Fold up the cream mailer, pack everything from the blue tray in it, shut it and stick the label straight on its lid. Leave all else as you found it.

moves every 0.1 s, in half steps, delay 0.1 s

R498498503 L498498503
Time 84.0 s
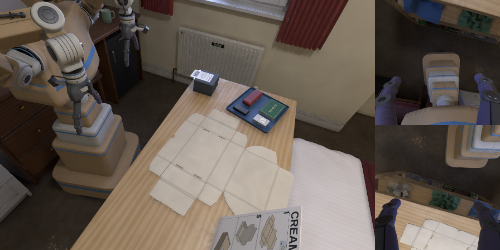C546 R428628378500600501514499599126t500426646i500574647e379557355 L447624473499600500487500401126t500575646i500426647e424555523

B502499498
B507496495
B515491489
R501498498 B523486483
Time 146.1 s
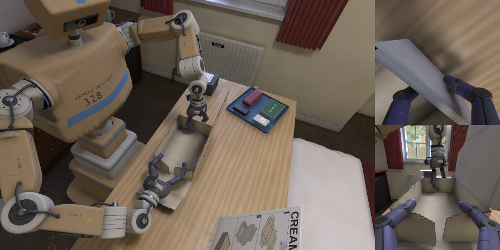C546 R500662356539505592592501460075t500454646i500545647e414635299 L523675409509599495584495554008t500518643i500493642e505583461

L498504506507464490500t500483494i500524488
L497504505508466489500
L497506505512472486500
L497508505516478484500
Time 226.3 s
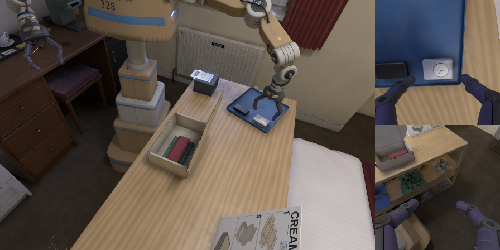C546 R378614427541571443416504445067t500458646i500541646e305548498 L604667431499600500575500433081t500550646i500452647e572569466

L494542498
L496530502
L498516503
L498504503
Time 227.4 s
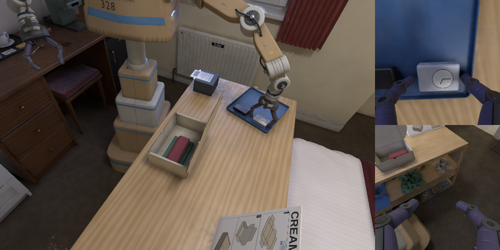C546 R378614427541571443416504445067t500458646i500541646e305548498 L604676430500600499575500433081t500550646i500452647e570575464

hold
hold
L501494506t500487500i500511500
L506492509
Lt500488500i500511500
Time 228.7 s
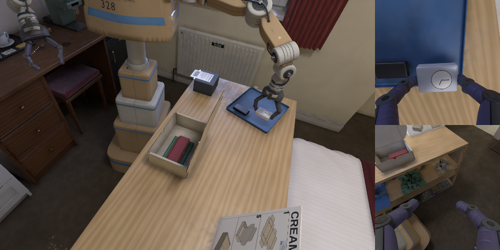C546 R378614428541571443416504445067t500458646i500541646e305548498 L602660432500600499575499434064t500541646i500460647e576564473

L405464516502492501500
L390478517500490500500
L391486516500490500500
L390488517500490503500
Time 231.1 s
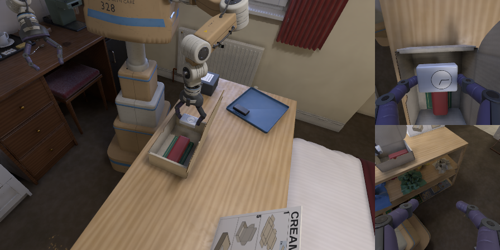C546 R378614428541571443416504445067t500458646i500541646e305549498 L514653403500600499592500461064t500540646i500460647e545559439

L500502503
L504524505
L508548506
L505562503e485532494
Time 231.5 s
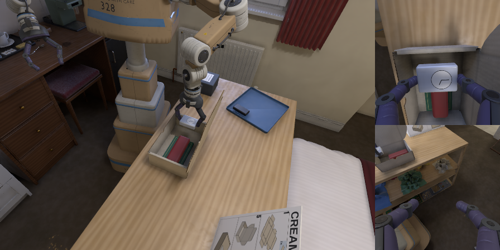C546 R378614428541571443416504445067t500458646i500541646e305549498 L514659403500600499592500461064t500540646i500460647e545562439

L500562503e480530493
L500560503
L502554504
L502540504
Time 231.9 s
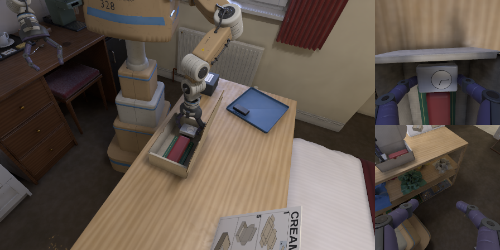C546 R378614427541571443416504445067t500458646i500541646e305548498 L515671403500600499592500461064t500540646i500460647e541569438

L501526506
L499510504
hold
hold
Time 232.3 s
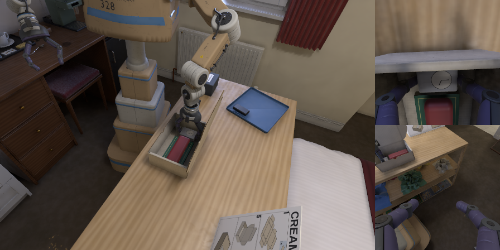C546 R378614427541571443416504445067t500458646i500541646e305548498 L515675403500600499592500461064t500540646i500460647e541571438

hold
Lt500486498i500520497
Lt500495500i500507500
Lt500501500i500499500
Lt500503500i500497500
Lt500505500i500495500
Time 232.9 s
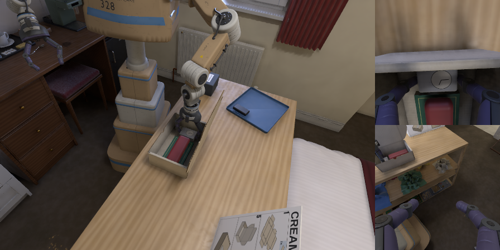C546 R378614427541571443416504445067t500458646i500541646e305548498 L515675403500600499592500461068t500543646i500458647e541571438

Lt500505500
Lt500503500
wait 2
L502496501
L502494501
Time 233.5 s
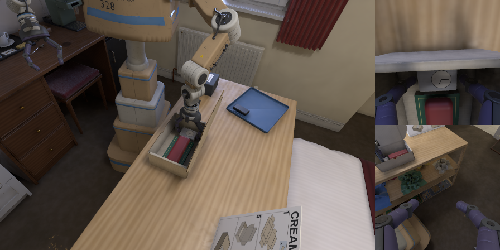C546 R378614427541571443416504445067t500458646i500541646e305548498 L515675403500600499592500461076t500547646i500454647e541571438

L502486501
L500476503
L499452504
L498428503
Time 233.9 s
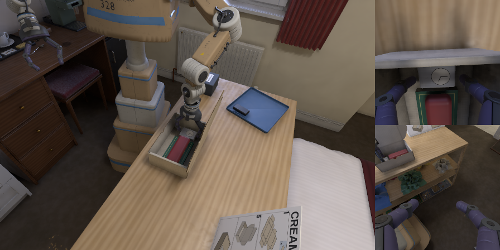C546 R378614427541571443416504445067t500458646i500541646e305548498 L515670403500600499592500461076t500547646i500454647e543568438

L499412502
L503408507
L510414524503502500500
L518424547503504500500
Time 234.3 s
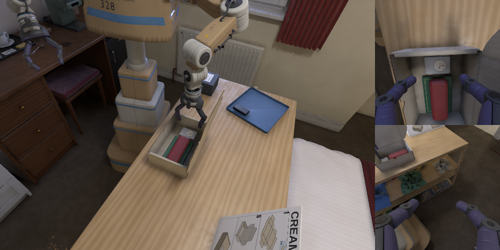C546 R378614427541571443416504445067t500458646i500541646e305548498 L515654404500600498592500461076t500547646i500454647e546561440

L530446572502508501500e554460541
L539468591502510501500e556468549
L542484600503512500500e563486557
L544492604503512500500e561506563
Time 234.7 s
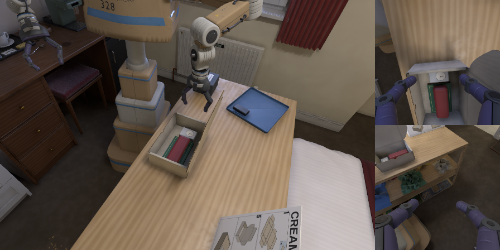C546 R378614428541571443416504445067t500458646i500541646e305548498 L522645421499600498589500454076t500547646i500454647e561553452

L554500600503512500500e566512573
L568506587503512500500
L581508572502512501500
L588510560502512501500
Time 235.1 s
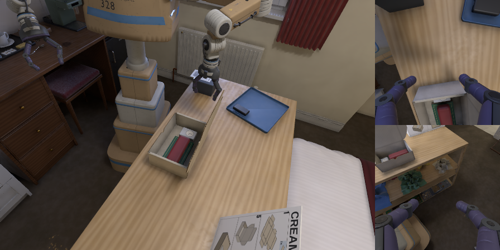C546 R378614428541571443416504445067t500458646i500541646e305548498 L536646439499600499585500447076t500547646i500454647e575557470

L595512543501512498500
L601514530501510498500
L605516521501510498500
L605516518501510498500
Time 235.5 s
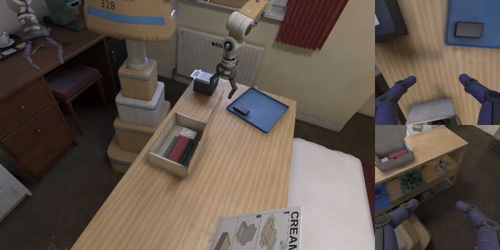C546 R378614428541571443416504445067t500458646i500541646e305548498 L553648446498600500581501441076t500547646i500454647e580561485

L607520515500510497500
L602522511500508497500
L595520508500508497500
L576514507498506496500
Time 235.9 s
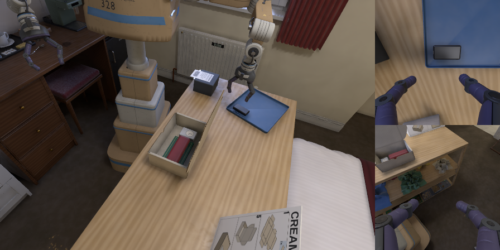C546 R378614428541571443416504445067t500458646i500541646e305548498 L577654449498600500576502436076t500547646i500454647e582564496

L547506504497504498500
L514500500498502499500
hold
hold
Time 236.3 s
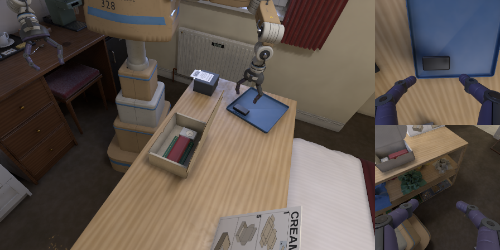C546 R378614427541571443416504445067t500458646i500541646e305548498 L584655449499600500575501434076t500547646i500454647e582564496

hold
hold
L499520504t500508500i500492500
L501546506
L500558507t500506500
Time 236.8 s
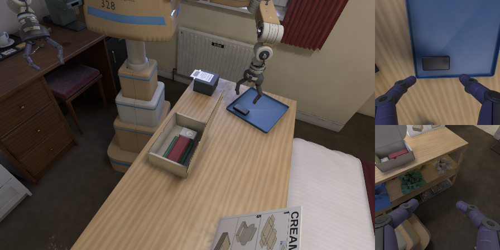C546 R378614428541571443416504445067t500458646i500541646e305548498 L584658449499600500575501434083t500551646i500451647e582564495

L498558506498502499500
L497552505
L498546506
L499538504
